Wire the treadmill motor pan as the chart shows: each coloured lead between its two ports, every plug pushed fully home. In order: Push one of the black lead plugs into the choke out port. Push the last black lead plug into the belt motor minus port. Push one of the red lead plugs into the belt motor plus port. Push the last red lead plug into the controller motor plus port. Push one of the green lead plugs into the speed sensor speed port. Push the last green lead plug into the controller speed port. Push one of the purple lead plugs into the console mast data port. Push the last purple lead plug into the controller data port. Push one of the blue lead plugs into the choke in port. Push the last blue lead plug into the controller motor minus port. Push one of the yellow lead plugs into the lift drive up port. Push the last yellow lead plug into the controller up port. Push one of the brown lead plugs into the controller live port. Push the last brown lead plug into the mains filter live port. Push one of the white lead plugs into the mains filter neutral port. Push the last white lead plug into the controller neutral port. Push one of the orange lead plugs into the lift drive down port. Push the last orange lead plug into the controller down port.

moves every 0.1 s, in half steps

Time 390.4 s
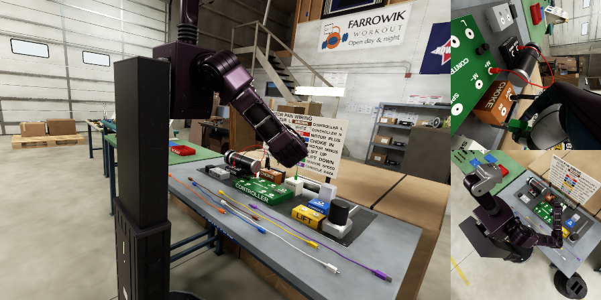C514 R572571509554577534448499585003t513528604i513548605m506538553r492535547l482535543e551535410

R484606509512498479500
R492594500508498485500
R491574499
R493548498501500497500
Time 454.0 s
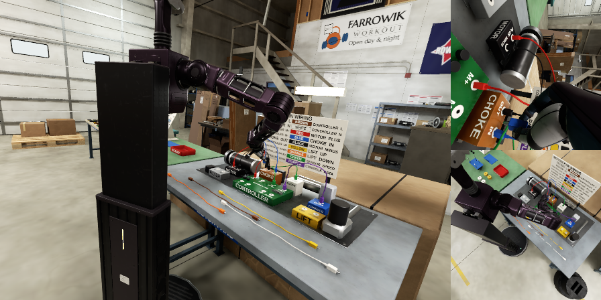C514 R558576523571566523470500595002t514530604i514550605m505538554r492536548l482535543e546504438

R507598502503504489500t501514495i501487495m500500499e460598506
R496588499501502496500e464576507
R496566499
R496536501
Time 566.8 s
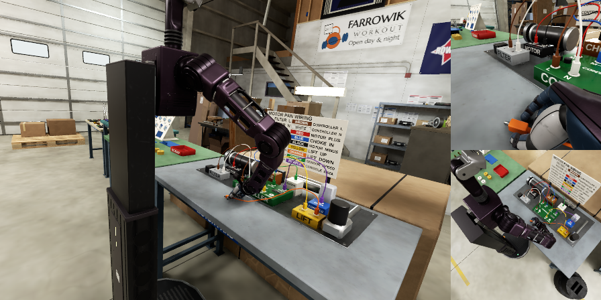C514 R515611483438576519528499596010t513523604i513555606m505536562r492534556l482533550e539527412

Rt499503501i500495500
Ri500495500
Rt499503500i500494500
Rt499505500i500494500
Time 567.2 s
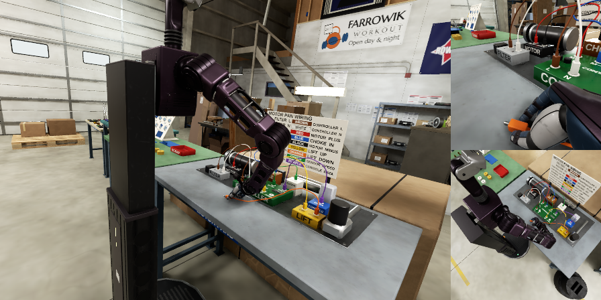C514 R515611483438576519528499596005t514525605i513550606m505536562r492534556l482533550e539527412

R499502503t499506500i501494500
Rt499502499i500496499
Rt499507497i501493497r500500499
Rt500512495i502488495m500500498r500500497l500500498
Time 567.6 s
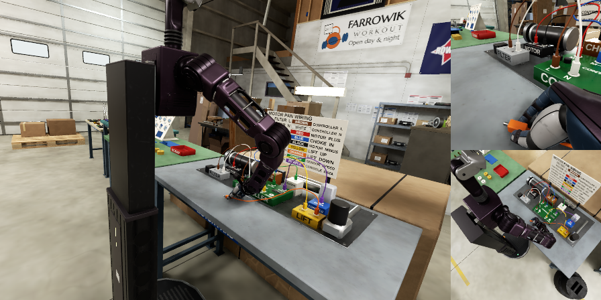C514 R515611483438576519528499596004t514526605i513548606m505536562r492534555l482533550e539527412

R498498501t500516495i502486494m500500497l501500498
R500480500499500496500
R502462499498498492500t500512496i502489495m500500497r500500498l501501498
R502460499494496481500t500508498i501493498m500500497r500500498
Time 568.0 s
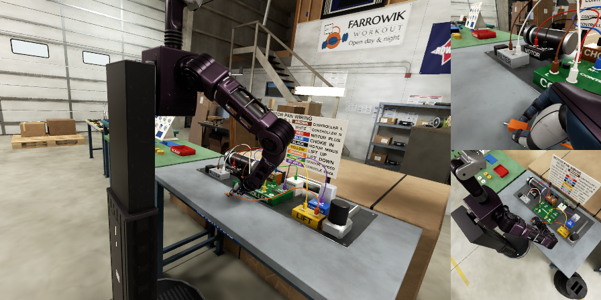C514 R516607483441579517527499596002t513527604i513548605m505536559r492534552l483533547e540524411

R501466497492494469500t501509497i502491497r500500498l500500498
R505472496491490465500t501510497i502490497m500500497r500500498l500500498
R508472493491488463500t501512496i502488495r500500498
R512474490492488463500t502513496i502486495m500500497r500500498l500500498
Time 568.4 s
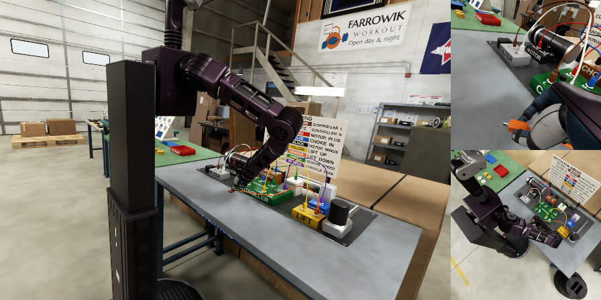C514 R518601481462592509521499598002t513527604i514548605m505537555r492534550l482533545e546515411

R515476487493486464500i502486494r500501498e523456512
R516478484493484464500t502512497i502488496l500501499e521458514
R519480486495484464500t502513496i502487495m500501499l500501499e518464511
R519484486496484466500t501512496i501489496m500501499r499501499e508478500
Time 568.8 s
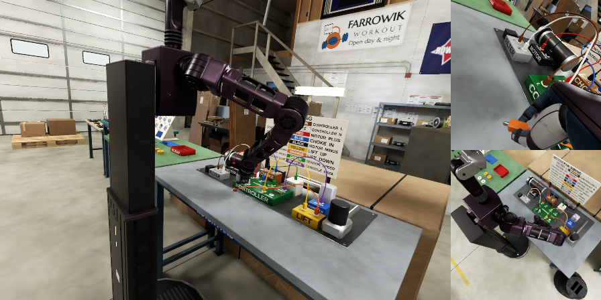C514 R522597478486599502510499599003t514527605i514548606m505537554r492535548l482534544e550507413

R521484485497482465500t501510497i501490496l500501499e503482489
R522486485497482465500t501509497i502491497e499488484
R525488486499482465500t501506498i501494498r500501500e495494478
R528490489499480465500m500500501l500500501e492498475
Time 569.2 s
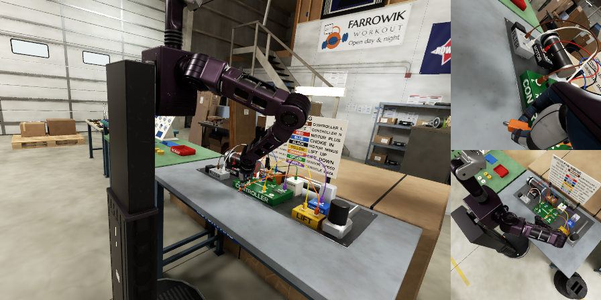C514 R528595474510599501497499600004t514527604i514548606m505538553r491535548l482535543e550505410

R529492491502480466500r500500501e490502474
R531494490503480468500m500500502
R533494492504480467500
R533494492506478467500
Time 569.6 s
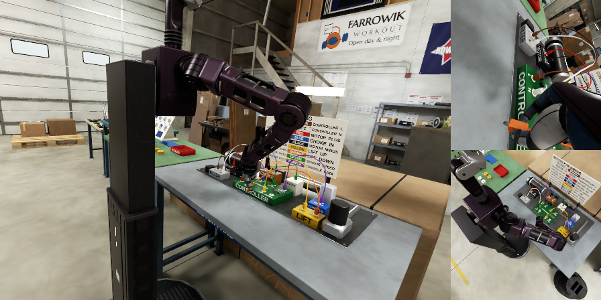C514 R536593473532594506483499598004t514527604i513548606m505537555r491535548l482535544e548504405

R532496494506478467500
R534498496509478468500
R535500497509478468500
R536500501511478469500t501507498
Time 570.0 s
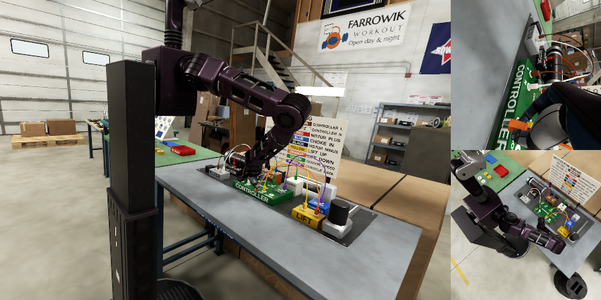C514 R544593472551584518467500594004t514527604i513548606m505538555r491535549l482535544e546505401

R537500505511478469500
R537502505512476471500i501493497
R535502506513476473500t500506499i501493498e491512492
R542502512513480475500t500507499e496510501
